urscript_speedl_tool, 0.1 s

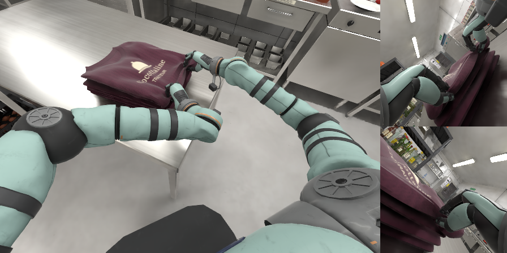R 23 389 534, -51 77 39, -61 -64 47, 2, tips 13 35 103, 17 49 105, 4 49 104. L -31 386 372, -36 76 54, 42 65 -64, 2, tips 14 -28 105, 18 -42 106, 4 -43 105. Base. Head -24 46. Camera 463, 7 84 54, 100 -8 0

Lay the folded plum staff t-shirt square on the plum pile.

speedl(in_tool([-0.005, 0.009, -0.019, 0.00, 0.00, 0.00]), a=5) # right
rq_move(255) # right
set_thumb([0.000, -0.040, 0.010]) # right
set_index([0.000, 0.038, 0.014]) # right
set_middle([-0.001, 0.020, 0.008]) # right
speedl(in_tool([0.007, -0.004, -0.016, 0.00, 0.00, 0.00]), a=5) # left
rq_move(255) # left
set_thumb([-0.010, 0.100, 0.040]) # left
set_index([0.020, -0.130, 0.050]) # left
set_middle([0.000, -0.080, 0.020]) # left
set_base([0.000, 0.000, 0.00])
set_head([0.00, 0.00])
